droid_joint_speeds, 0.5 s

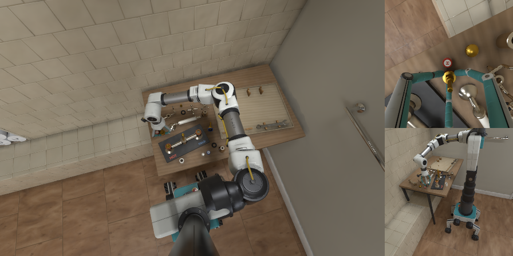R joints 83 15 -106 84 -97 71 -52, 484 48 776, 0 -1 -100, 53 -85 0, 28, tips 0 -19 198, 18 11 199, -18 11 199. Torso joints 366. Base. Camera 57 -21 1865, 34 -11 -93, -30 -95 0

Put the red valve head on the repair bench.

[0.00, 0.00, 0.00, 0.00, 0.00, 0.00, 0.00, 0.92, 0.000, -0.015, 0.006, 0.028, 0.015, 0.010, -0.023, 0.013, 0.009, 0.000, 0.000, 0.000, 0.000]
